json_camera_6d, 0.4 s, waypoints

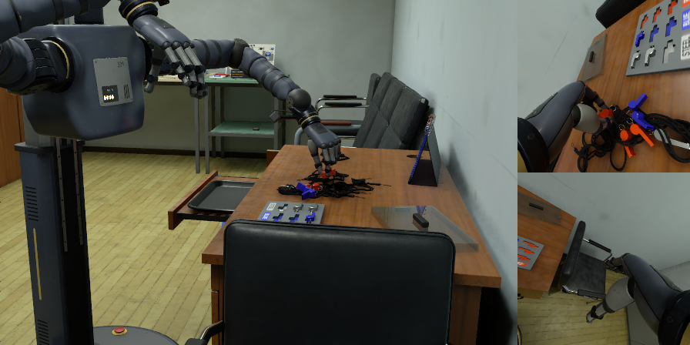R -156 -156 1104, -1 97 24, 89 12 -45, 96, tips 15 -12 123, 21 106 124, 4 106 125, -13 107 122, -28 104 102. L 186 -3 1683, 15 96 24, -51 -13 85, 6, tips 15 -32 125, 15 -62 126, 7 -43 71, -9 -40 63, -21 -39 56. Base. Camera 1234, 1 -97 -24
{"right": {"position": [-0.156, -0.156, 1.104], "rotation": [0.463, -0.211, 0.861, 0.886, 0.119, -0.448], "gripper": 0.096, "thumb": [0.015, -0.012, 0.123], "index": [0.021, 0.106, 0.124], "middle": [0.004, 0.106, 0.125], "ring": [-0.013, 0.107, 0.122], "little": [-0.028, 0.104, 0.102]}, "left": {"position": [0.186, -0.003, 1.683], "rotation": [-0.848, 0.246, -0.469, -0.509, -0.134, 0.850], "gripper": 0.006, "thumb": [0.015, -0.032, 0.125], "index": [0.015, -0.062, 0.126], "middle": [0.007, -0.043, 0.071], "ring": [-0.009, -0.040, 0.063], "little": [-0.021, -0.039, 0.056]}, "base": [0.000, 0.000, 0.000]}

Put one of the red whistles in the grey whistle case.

{"right": {"position": [-0.155, -0.155, 1.104], "rotation": [0.463, -0.211, 0.861, 0.886, 0.119, -0.448], "gripper": 0.096, "thumb": [0.015, -0.012, 0.123], "index": [0.021, 0.106, 0.124], "middle": [0.004, 0.106, 0.125], "ring": [-0.013, 0.107, 0.122], "little": [-0.028, 0.104, 0.102]}, "left": {"position": [0.192, -0.024, 1.681], "rotation": [-0.882, 0.231, -0.411, -0.448, -0.141, 0.883], "gripper": 0.000, "thumb": [0.016, -0.041, 0.123], "index": [0.016, -0.053, 0.124], "middle": [0.007, -0.044, 0.065], "ring": [-0.010, -0.040, 0.058], "little": [-0.021, -0.040, 0.053]}, "base": [0.000, 0.000, 0.000]}
